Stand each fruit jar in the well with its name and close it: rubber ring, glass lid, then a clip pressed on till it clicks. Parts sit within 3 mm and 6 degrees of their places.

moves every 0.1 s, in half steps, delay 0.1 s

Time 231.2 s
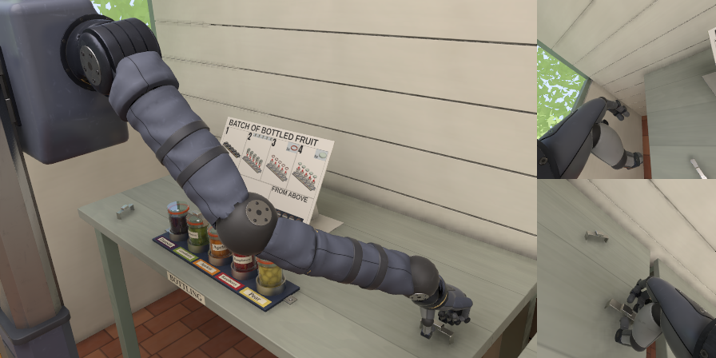C523 R577667448505600505575493566015t517526607i517568608m506543574r490541566l479539560e489585415 L374592626500600500464500407069t516495625i523412625m507411626r490460566l479461560e293521574

Ri501495500
Ri501495500
Ri501495500
Rt500501500i501495500
Rt499503500i500495500
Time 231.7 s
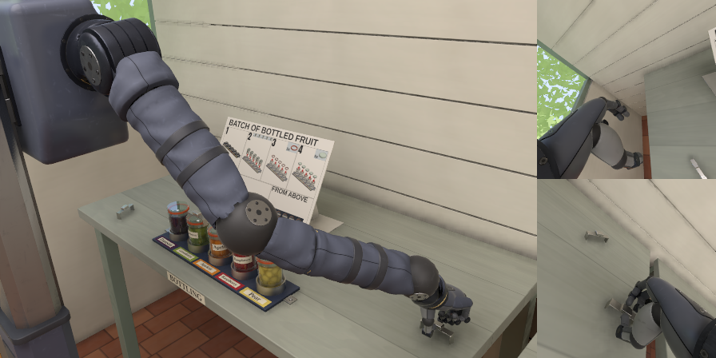C523 R577667448506600505575493566006t518531607i518561608m506543574r490541566l479539560e489585415 L374592626500600500464500407069t516495625i523412625m507411626r490460566l479461560e293521574

Rt499504500i500495500
Rt500502498i500497498
Rt501508495i502491494m500500498r500500498l500500498
Rt502514491i503486490m500500497r500500497
R500500500501500502500t502516491i503485490m500500497l501500497
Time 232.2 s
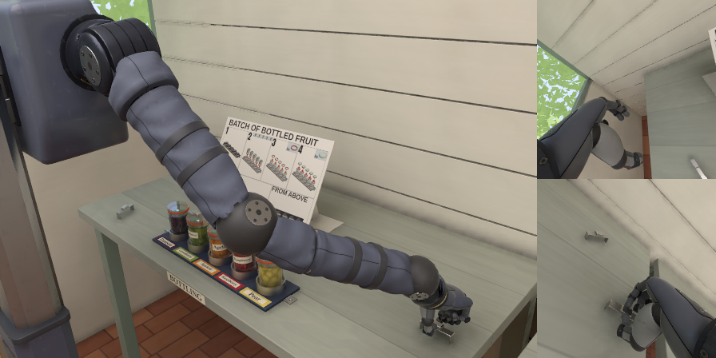C523 R577667448506600505575493566003t517532606i518557608m506543574r490541565l479539559e489585415 L374592626500600500464500407069t516495625i523412625m507411626r490460566l479461560e293521574

Rt502517491i503483489m500500497r500500497l501501497
Rm500500497r500500497
Rm500500497l500500498
Rm500500497r500500497l500500498
hold
